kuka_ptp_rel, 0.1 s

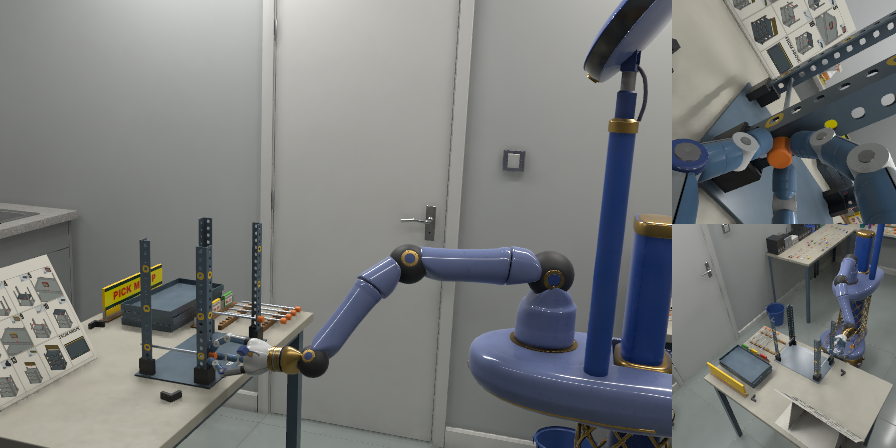R joints -14 83 32 63 20 -61 19, 801 291 79, 100 2 -9, 6 -87 50, 17, tips 0 -18 145, 11 7 146, -15 9 145. Torso joints 590. Base. Camera 7 1725 738, 32 -93 -20, -94 -33 3

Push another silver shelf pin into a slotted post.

GRIP(16.5)
